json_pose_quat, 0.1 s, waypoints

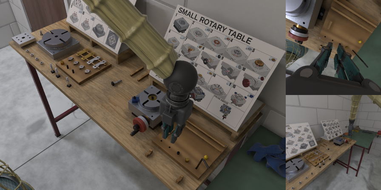R 613 -699 983, 0 1 -100, 10 -100 -1, 17. Base. Camera 181 -946 1650, 53 45 -71, 65 -76 0
{"arm": {"position": [0.613, -0.699, 0.983], "rotation": [0.003, -0.999, -0.049, 0.000], "gripper": 0.017}, "base": [0.000, 0.000, 0.000]}

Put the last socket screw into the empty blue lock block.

{"arm": {"position": [0.607, -0.730, 0.963], "rotation": [0.002, -0.987, -0.162, 0.000]}}
